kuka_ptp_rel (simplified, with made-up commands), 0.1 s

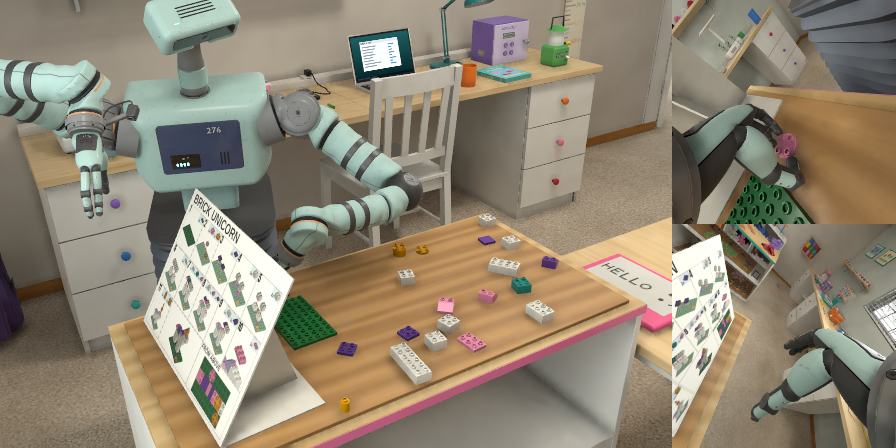R joints 134 74 -94 116 -119 87 -132, 516 -153 332, 3 0 -100, 100 0 3, 81, tips 13 -10 103, 18 89 104, 3 89 105. L joints 41 55 -42 120 102 -76 -15, 386 115 8, -1 -2 -100, 5 100 -2, 23, tips 13 -14 90, 14 -64 91, 5 -37 63. Torso joints 172. Base. Camera 1622 111 797, -89 12 -45, 15 99 -4

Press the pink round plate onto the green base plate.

L: GRIP(12.4)
L: SET_thumb({thumb_x 0.5, thumb_y -3.0, thumb_z 0.0})
L: SET_index({index_x 0.0, index_y 1.2, index_z 0.0})
